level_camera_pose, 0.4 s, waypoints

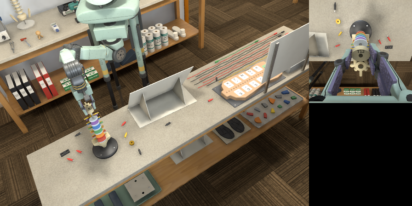R -430 931 916, 0 100 0, -85 0 -52, 37. Base. Camera 2039, -8 71 70, 99 11 0
R392733479500600500415500448037 B500500500

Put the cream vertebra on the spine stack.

R392734479500600500415500448034
